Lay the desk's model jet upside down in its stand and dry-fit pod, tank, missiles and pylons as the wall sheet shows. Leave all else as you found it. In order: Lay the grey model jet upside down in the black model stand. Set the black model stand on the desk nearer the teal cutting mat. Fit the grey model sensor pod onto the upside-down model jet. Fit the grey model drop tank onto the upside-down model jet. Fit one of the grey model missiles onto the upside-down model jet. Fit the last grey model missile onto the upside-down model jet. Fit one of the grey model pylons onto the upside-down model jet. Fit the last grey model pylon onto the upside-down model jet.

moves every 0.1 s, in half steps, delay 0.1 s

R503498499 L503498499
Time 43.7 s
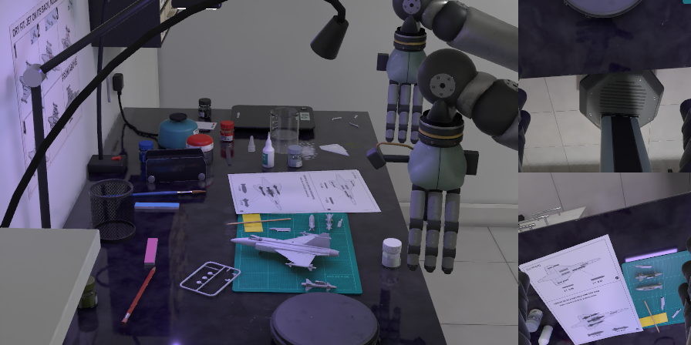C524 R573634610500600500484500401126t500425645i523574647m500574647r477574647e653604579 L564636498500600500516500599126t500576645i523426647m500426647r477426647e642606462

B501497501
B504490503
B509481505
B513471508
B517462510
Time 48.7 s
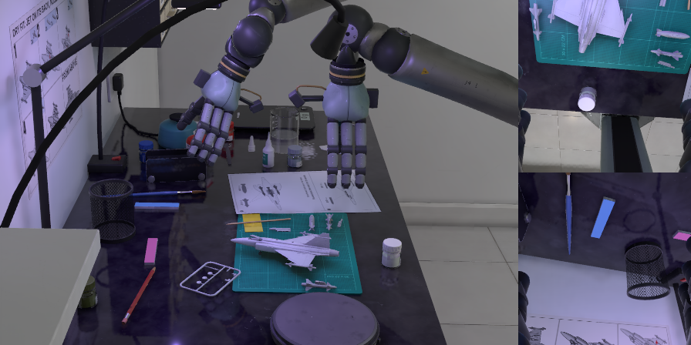C524 R470648619453587488533505406126t500425645i523574647m500574647r477574647e566568671 L539636564500600500500500600126t500576645i523426647m500426647r477426647e622606541

R501524587498512482500e476454509
R502512592500514483500e477458505
R501504587501516485500e480458502
R502498579500516489500e482466502
R503494565501514492500e487474500
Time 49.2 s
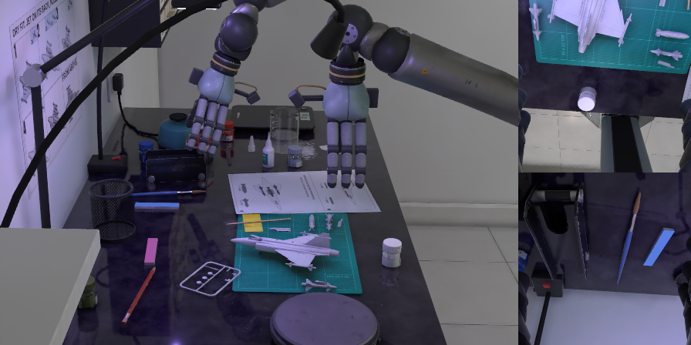C524 R470653642463593493520500402126t500425645i523574647m500574647r477574647e561557675 L539636564500600500500500600126t500576645i523426647m500426647r477426647e622606541

R504492550501512492500e492482493
R501492532501508496500e493488491
R503496516501504498500
hold
hold
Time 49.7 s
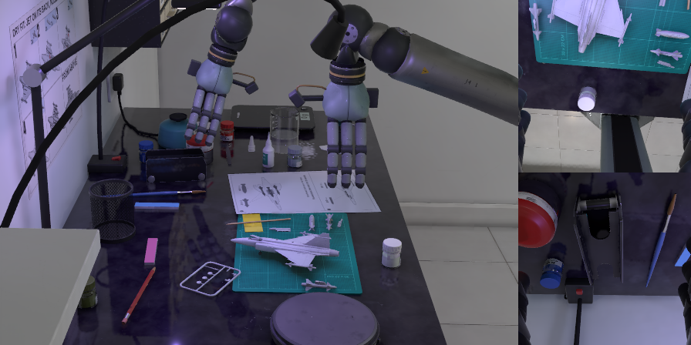C524 R470652651467594495514500401126t500425645i523574647m500574647r477574647e560554675 L539636564500600500500500600126t500576645i523426647m500426647r477426647e622606541

hold
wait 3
R507496498
R509494499
hold
hold
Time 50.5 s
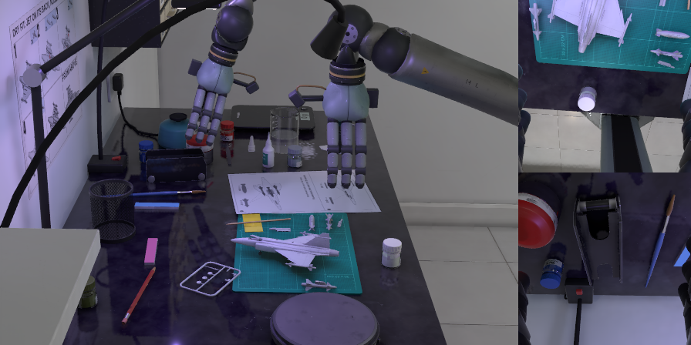C524 R470651650466594495514500401126t500425645i523574647m500574647r477574647e560554677 L539636564500600500500500600126t500576645i523426647m500426647r477426647e622606541

hold
Li500499500r500499500
Li500494497r500494497
Li500484492r500484492
Li500480488r500480488
Li500482489r500482489
Li500487491r500487491
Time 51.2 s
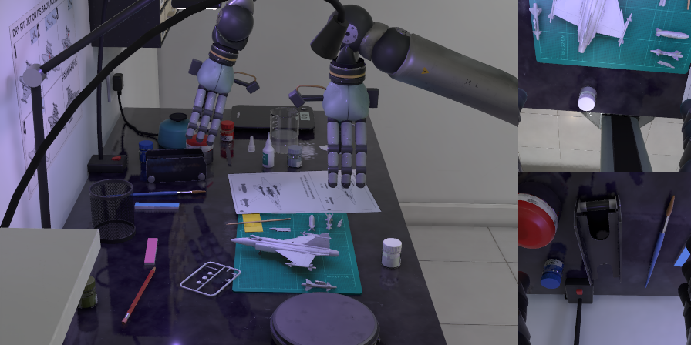C524 R470651650467594495514500401126t500425645i523574647m500574647r477574647e560554677 L539636564500600500500500600126t500576645i523409638m500426647r477409638e622606541

Li500491493r500491493
hold
hold
L500498500
L492498504499506504500
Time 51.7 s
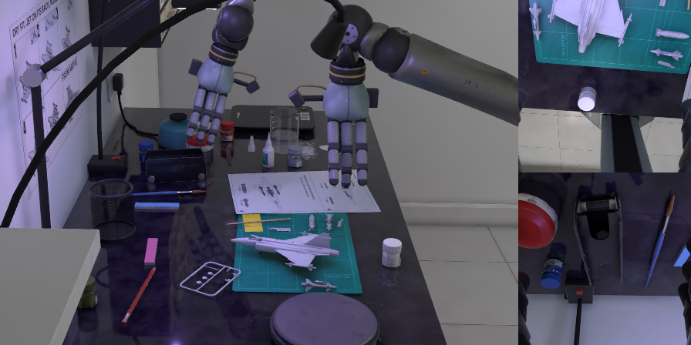C524 R470651650467594495514500401126t500425645i523574647m500574647r477574647e560554677 L539636564500600500500500600126t500576645i523398629m500426647r477398629e622606541

L476496513495520509500
L453494524492536516500
L432490536487552525500
L418486552482568532500
L407482571479584535500
